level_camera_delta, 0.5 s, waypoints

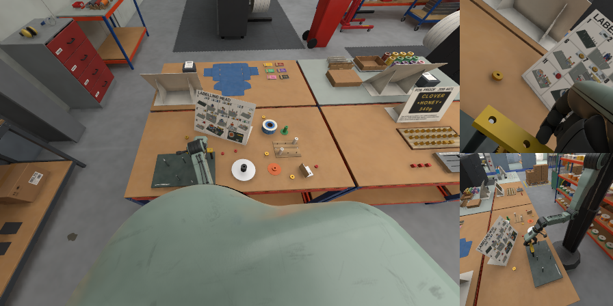R -185 827 500, -1 100 0, -5 0 100, 12, tips 22 35 129, 23 76 131, 8 54 75, -13 51 67. Base. Head -26 59. Camera 943, 0 86 51, 100 0 0

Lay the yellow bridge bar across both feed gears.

R500509500500500499488t500505498i501493497m500499501r500499500
